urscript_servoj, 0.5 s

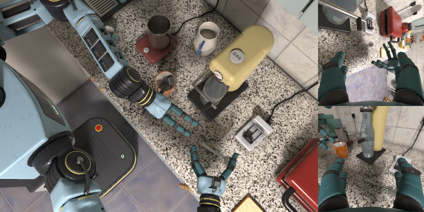R joints 43 112 -88 104 26 48 136, 397 -447 146, 76 57 -31, 60 -80 1, 112, tips 19 -66 131, 19 66 131, -19 66 131, -19 -66 131. L joints 92 -10 -95 90 -124 46 29, 387 -298 208, 31 -70 -64, -8 -69 72, 112, tips 19 66 131, 19 -66 131, -19 -66 131, -19 66 131. Torso joints 778. Camera 220 -392 986, 18 21 -96, 74 -67 -1
servoj([0.7573, 1.9632, -1.5369, 1.8205, 0.4532, 0.8422, 2.3654]) # right
rq_move(0) # right
set_thumb([0.019, -0.066, 0.131]) # right
set_index([0.019, 0.066, 0.131]) # right
set_middle([-0.019, 0.066, 0.131]) # right
set_ring([-0.019, -0.066, 0.131]) # right
servoj([1.6105, -0.1659, -1.6519, 1.5675, -2.1646, 0.7972, 0.5073]) # left
rq_move(0) # left
set_thumb([0.019, 0.066, 0.131]) # left
set_index([0.019, -0.066, 0.131]) # left
set_middle([-0.019, -0.066, 0.131]) # left
set_ring([-0.019, 0.066, 0.131]) # left
set_torso([0.778])

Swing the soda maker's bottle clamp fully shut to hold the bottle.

halt
